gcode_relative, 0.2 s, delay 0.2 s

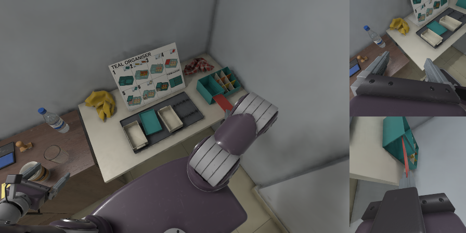R 305 -571 73, 79 -58 -19, -1 -32 95, 2. L 334 272 304, 66 -42 -63, -69 -67 -27, 94. Base. Head -30 59. Camera 0 -35 917, 44 -26 -86, -50 -87 0

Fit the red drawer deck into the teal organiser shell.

T1 G91 G1 X24.0 Y0.6 Z-0.1 A0.0 B0.0 C0.0 S0.0
